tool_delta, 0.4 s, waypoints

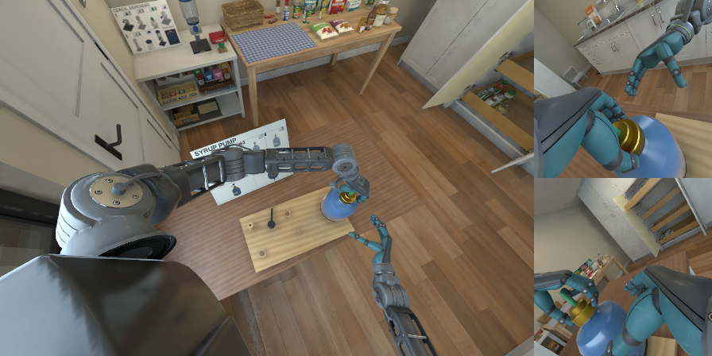R 364 684 133, -51 27 82, 85 0 53, 96, tips 15 -12 123, 21 106 124, 4 106 125, -13 107 122. L 321 663 244, -2 100 0, -93 -2 35, 51, tips 16 -12 125, 24 -78 125, 6 -79 125, -10 -40 61. Base. Camera 1668, 0 90 44, 100 0 0

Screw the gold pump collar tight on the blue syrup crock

R500500500t500500500i500500500 L498499500501500556499t500501500i500499500m500499500r500500500 B500500500
